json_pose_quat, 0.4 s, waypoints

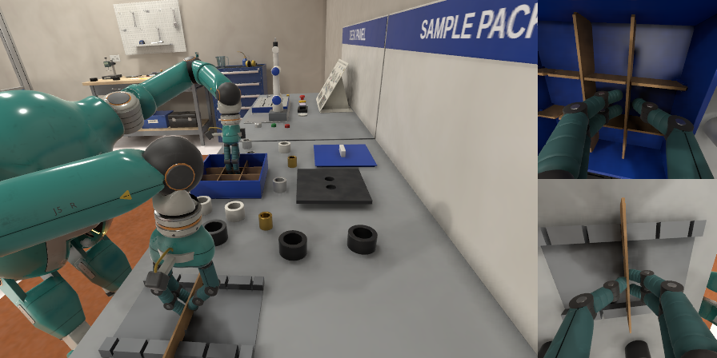R 573 -154 884, -10 -2 -99, -95 -28 10, 0, tips 0 -8 145, 12 7 146, -12 7 146. L 391 341 877, 4 -13 -99, -31 94 -13, 13, tips 0 16 145, 12 -14 146, -12 -14 146. Base. Camera 831 -398 1247, -36 83 -43, 93 37 -5
{"right": {"position": [0.573, -0.154, 0.884], "rotation": [0.039, 0.801, -0.597, -0.034], "gripper": 0.000, "thumb": [0.000, -0.008, 0.145], "index": [0.012, 0.007, 0.146], "middle": [-0.012, 0.007, 0.146]}, "left": {"position": [0.391, 0.341, 0.877], "rotation": [0.010, -0.156, 0.985, -0.066], "gripper": 0.013, "thumb": [0.000, 0.016, 0.145], "index": [0.012, -0.014, 0.146], "middle": [-0.012, -0.014, 0.146]}, "base": [0.000, 0.000, 0.000]}

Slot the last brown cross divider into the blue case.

{"right": {"thumb": [0.000, 0.018, 0.130], "index": [0.012, -0.013, 0.136], "middle": [-0.012, -0.011, 0.136]}, "left": {"position": [0.391, 0.341, 0.890], "thumb": [0.000, 0.015, 0.145], "index": [0.012, -0.015, 0.146]}}
